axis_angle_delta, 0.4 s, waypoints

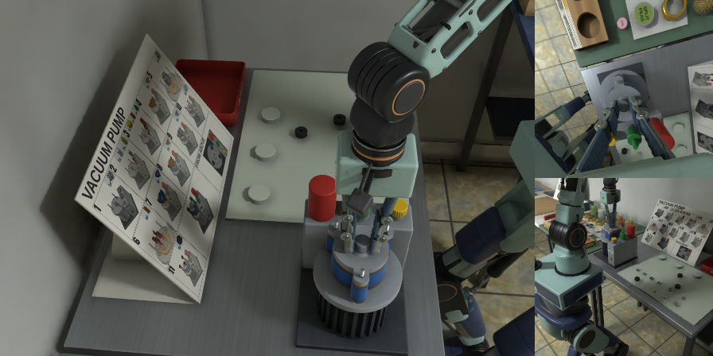R 437 146 205, 0 0 -100, 98 -18 0, 23. Base. Camera 602 641 873, -4 -68 -73, -100 9 -2

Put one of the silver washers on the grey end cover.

position: 0.0 0.0 0.0; rotation: -0.55 -0.38 -0.74 0.1; gripper: 3.4
base: 0.0 0.0 0.0
